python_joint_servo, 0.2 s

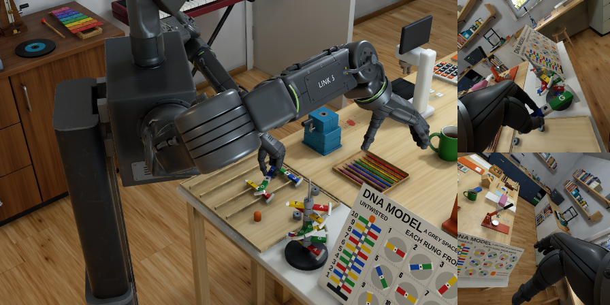R joints -7 126 25 120 102 -56 48, 461 -274 608, 0 0 -100, 100 0 0, 81, tips 13 -10 103, 18 89 104, 3 89 105, -11 90 102, -24 88 86. L joints 40 71 -86 130 23 -38 51, 345 179 214, -6 -8 -100, -84 55 1, 4, tips 13 -25 104, 13 -47 105, 6 -38 53, -8 -34 48, -18 -34 43. Torso joints 900. Base. Camera 28 -1148 1266, 12 80 -58, 98 -18 -4
right.servo_j([-0.123, 2.207, 0.429, 2.097, 1.780, -0.985, 0.835])
right.gripper.move(0.081)
right.move_thumb(0.013, -0.010, 0.103)
right.move_index(0.018, 0.089, 0.104)
right.move_middle(0.003, 0.089, 0.105)
right.move_ring(-0.011, 0.090, 0.102)
right.move_little(-0.024, 0.088, 0.086)
left.servo_j([0.699, 1.234, -1.500, 2.262, 0.395, -0.657, 0.890])
left.gripper.move(0.004)
left.move_thumb(0.013, -0.025, 0.104)
left.move_index(0.013, -0.047, 0.105)
left.move_middle(0.006, -0.038, 0.053)
left.move_ring(-0.008, -0.034, 0.048)
left.move_little(-0.018, -0.034, 0.043)
torso.move(0.900)
base.move(0.000, 0.000, 0.000)

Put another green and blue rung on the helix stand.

right.servo_j([-0.123, 2.206, 0.429, 2.097, 1.780, -0.985, 0.834])
left.servo_j([1.064, 1.087, -1.592, 2.168, 1.055, -0.673, 0.238])
left.gripper.move(0.000)
left.move_thumb(0.014, -0.038, 0.100)
left.move_index(0.015, -0.034, 0.100)
left.move_middle(0.006, -0.038, 0.052)
